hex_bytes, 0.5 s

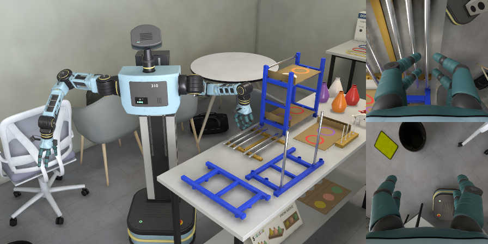R -774 1069 1638, -15 99 -7, 7 8 99, 112, tips 19 -66 131, 19 66 131, -19 66 131, -19 -66 131. L 305 988 1804, 1 100 0, -66 0 75, 21, tips 19 19 131, 19 -19 131, -19 -19 131, -19 19 131. Base. Camera 1063, -2 47 88, 100 4 0

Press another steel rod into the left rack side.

8008008008008008000008008008008008008008008008008008008007DE816A057E781A81BCE9800800800800800800800800800800800800800800800
